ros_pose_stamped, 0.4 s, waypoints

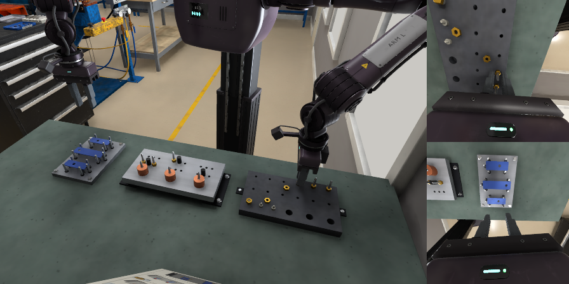R 403 -282 183, 0 0 -100, 34 -94 0, 34. L 262 361 48, 0 0 -100, -97 -23 0, 16. Base. Camera 824 395 571, -69 -38 -61, -49 87 0
right_pose: {position: {x: 0.4027, y: -0.2823, z: 0.1833}, orientation: {x: 0.985, y: 0.172, z: -0.001, w: 0.000}}
right_gripper: {position: 0.0343}
left_pose: {position: {x: 0.2621, y: 0.3607, z: 0.0478}, orientation: {x: -0.785, y: 0.620, z: 0.000, w: 0.001}}
left_gripper: {position: 0.0156}
base: {forward: 0.0000, left: 0.0000, turn_left: 0.000}

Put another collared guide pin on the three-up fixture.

right_pose: {position: {x: 0.4026, y: -0.2824, z: 0.1834}, orientation: {x: 0.985, y: 0.172, z: -0.001, w: 0.000}}
left_pose: {position: {x: 0.2634, y: 0.3602, z: 0.0463}, orientation: {x: -0.785, y: 0.619, z: 0.000, w: 0.001}}
left_gripper: {position: 0.0000}
base: {forward: -0.0001, left: 0.0001, turn_left: 0.000}
